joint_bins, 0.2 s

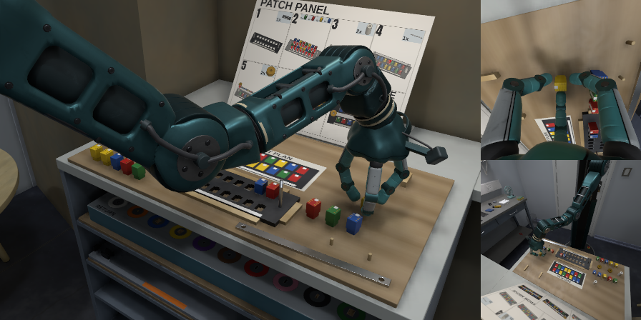R joints 48 38 66 -14 -66 -159, 440 -438 35, 0 0 -100, -37 93 0, 31, tips 0 -25 152, 22 12 152, -19 11 152. Torso joints 709. Base. Camera -178 -289 464, 86 9 -51, 10 -99 0

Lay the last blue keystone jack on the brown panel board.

128 129 129 128 126 128 58 128 128 128 128 128 128 127 128 128 128 128 128 128
